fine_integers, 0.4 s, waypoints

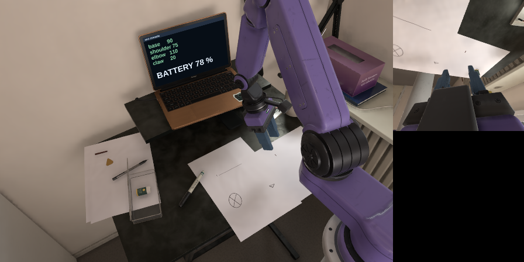R 373 -95 97, -33 -21 -92, 53 -85 0, 46. Camera -29 309 737, 63 -27 -73, -48 -87 -9
37334,-9543,9746,28572,8283,-5873,4601

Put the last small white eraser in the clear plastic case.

33852,-21341,6954,27413,4230,-11899,4601
